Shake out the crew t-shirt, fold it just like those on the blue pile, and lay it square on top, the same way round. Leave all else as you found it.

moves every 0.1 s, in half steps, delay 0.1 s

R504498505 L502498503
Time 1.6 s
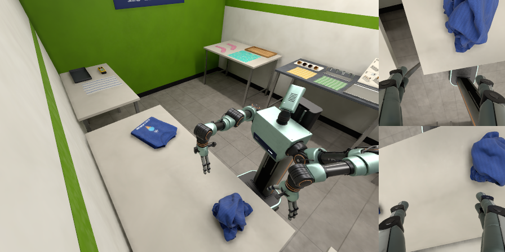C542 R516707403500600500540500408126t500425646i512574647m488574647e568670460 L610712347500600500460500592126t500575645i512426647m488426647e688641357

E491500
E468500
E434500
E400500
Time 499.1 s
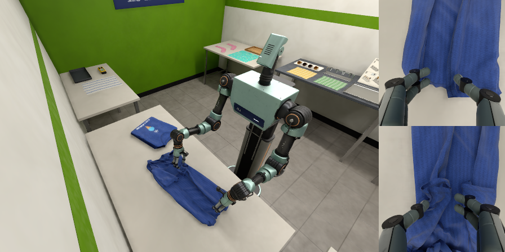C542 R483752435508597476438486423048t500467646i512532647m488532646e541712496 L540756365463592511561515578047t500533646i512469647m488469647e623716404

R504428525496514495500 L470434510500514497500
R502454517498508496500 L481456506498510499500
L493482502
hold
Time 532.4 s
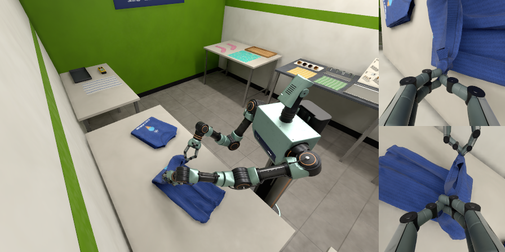C542 R499739429460573445408470526000t500496643i512502644m488508647e586745472 L468739390457582538567557452000t500504641i512492645m488493645e575707371

B461544509
B457547510
B457547510
B460544509
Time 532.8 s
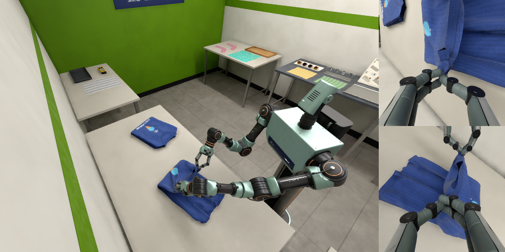C542 R518737413461573444408469524000t500496643i512502644m488508647e600745461 L489738373456582537567558454000t500504641i512492645m488493645e592707360

B466538508
B474529506
B484519504
B494507502
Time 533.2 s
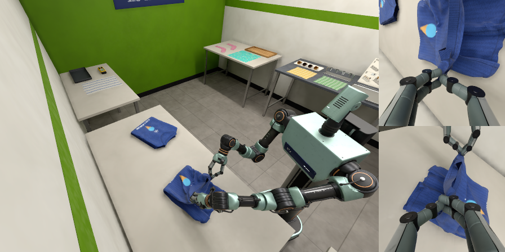C542 R538737396462573443407469521000t500496643i512502644m488508647e619745447 L510737356455581536568558455000t500504641i512492645m488493645e613706345

hold
hold
hold
hold
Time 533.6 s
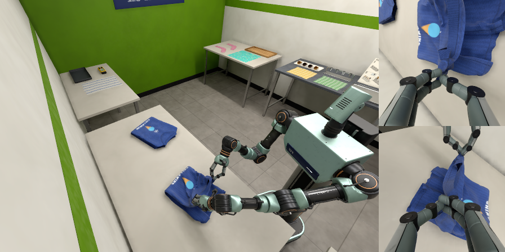C542 R537738397463573443407469521000t500496643i512502644m488508647e619745447 L509738356455582536569557455000t500504641i512492645m488493645e614707345

hold
hold
hold
hold
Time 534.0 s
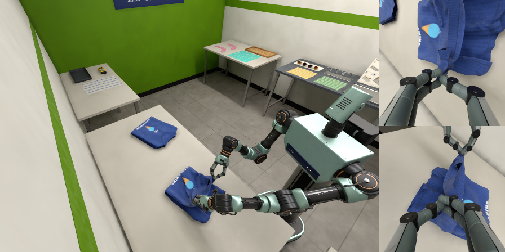C542 R538738396463573443407469521000t500496643i512502644m488508647e620745446 L510738356455582536569557455000t500504641i512492645m488493645e614707345

hold
R504500499 L504498499
R510510495497498501500 L510510495500502500500
R516522490494496500500 L516522490499504497500
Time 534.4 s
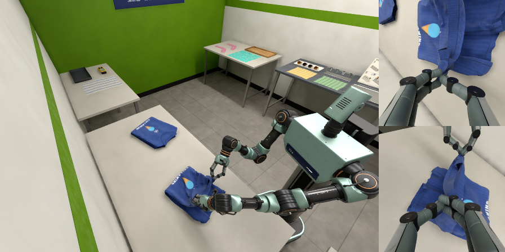C542 R538738396463573443407469521000t500496643i512502644m488508647e620745446 L510738356455582536569557455000t500504641i512492645m488493645e614707345

R519528487492496499500 L517528487499504497500
R521530486490496499500 L518528485499504497500
R521528488492496499500 L517528487499504497500
R521528488492496499500 L519528487499504497500
